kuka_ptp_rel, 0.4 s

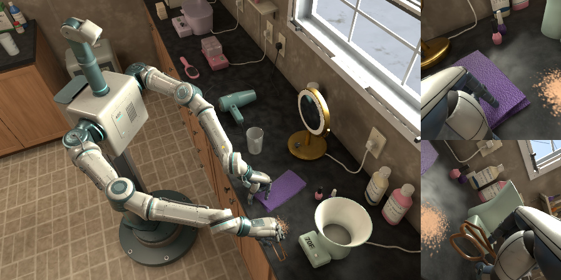R joints 85 30 87 43 -64 -26 -39, 829 -220 80, 51 -8 -86, 70 63 35, 17, tips 16 19 122, 15 69 122, 7 32 70, -8 29 64, -17 31 56. L joints 96 -8 54 41 -74 -70 132, 727 -43 17, 18 -30 -94, -67 -74 11, 41, tips 15 10 122, 21 -57 122, 6 -36 87, -8 -31 78, -19 -32 71. Torso joints 786. Camera 915 -683 1135, -34 57 -75, 91 40 -11

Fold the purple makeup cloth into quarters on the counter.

R: PTP_REL {A1 -1.72, A2 -0.33, A3 2.32, A4 -0.65, A5 -1.35, A6 0.03, A7 -0.80}
R: GRIP(1.4)
L: PTP_REL {A1 -9.49, A2 3.40, A3 22.15, A4 -0.73, A5 -20.29, A6 -8.69, A7 0.98}
L: GRIP(41.8)
SET_torso({t1 8.5})
